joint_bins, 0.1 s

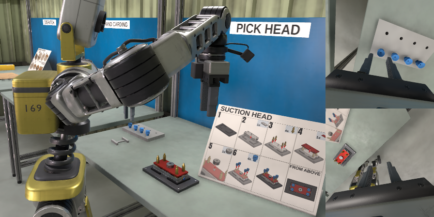R joints 129 59 -100 105 -64 108 -132, 379 -278 372, 0 0 -100, 0 -100 0, 40. L joints 107 107 -120 93 -96 77 -155, 257 589 79, 0 0 -100, 60 -80 0, 38. Torso joints 478. Base. Camera 133 -929 563, 19 94 -27, 98 -19 3

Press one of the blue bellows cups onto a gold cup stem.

128 128 128 128 128 128 128 94 127 125 124 125 130 122 128 88 128 128 128 128
